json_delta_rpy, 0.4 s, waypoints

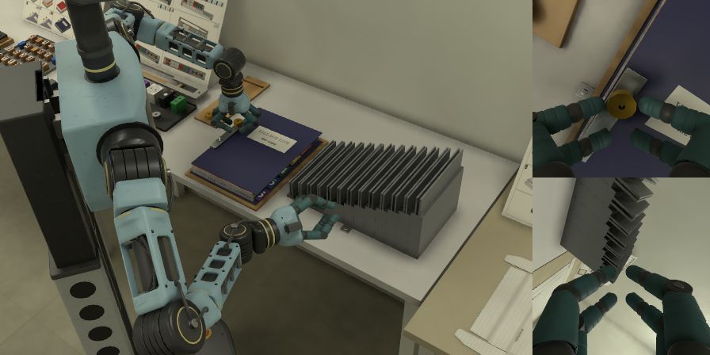R 442 -181 170, 96 23 -14, -5 65 76, 9, tips 19 -13 131, 19 13 131, -19 13 131, -19 -13 131. L 354 321 45, 0 0 -100, 93 -38 0, 30, tips 19 23 109, 19 -23 109, -19 -17 106, -19 17 107. Base. Camera 105 -1153 1211, 16 72 -67, 96 -27 -7

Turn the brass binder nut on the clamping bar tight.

{"right": {"position": {"x": 0.0, "y": 0.1, "z": 0.0}, "grip": 0.07, "thumb": {"thumb_x": 0.0, "thumb_y": 0.5, "thumb_z": -0.4}, "index": {"index_x": 0.0, "index_y": -0.6, "index_z": 0.1}, "middle": {"middle_x": 0.0, "middle_y": 0.1, "middle_z": 0.0}, "ring": {"ring_x": 0.0, "ring_y": 0.6, "ring_z": -0.4}}, "left": {"position": {"x": 4.2, "y": -1.1, "z": -0.5}, "rotation": {"roll": -0.1, "pitch": -0.1, "yaw": 12.0}, "grip": 0.30, "thumb": {"thumb_x": 0.0, "thumb_y": 1.7, "thumb_z": -0.2}, "index": {"index_x": 0.0, "index_y": -2.6, "index_z": 0.4}, "middle": {"middle_x": 0.0, "middle_y": -6.4, "middle_z": 2.0}, "ring": {"ring_x": 0.0, "ring_y": 6.4, "ring_z": 2.0}}, "base": {"forward": 0.1, "left": 0.0, "turn_left": 0.0}}
